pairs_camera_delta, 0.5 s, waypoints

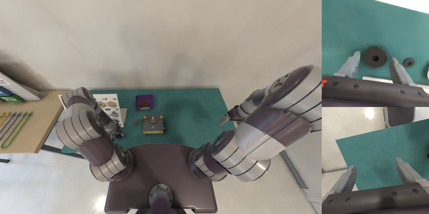R 391 90 609, 0 54 84, -100 0 0, 94. L -339 221 855, 0 55 84, -100 3 -2, 72. Base. Head 0 57. Camera 865, 0 -54 -84

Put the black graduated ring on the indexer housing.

R: position x=+0 y=+0 z=+0 | L: position x=+0 y=+7 z=+12 | base forward=+0 left=+0 turn_left=+0.0
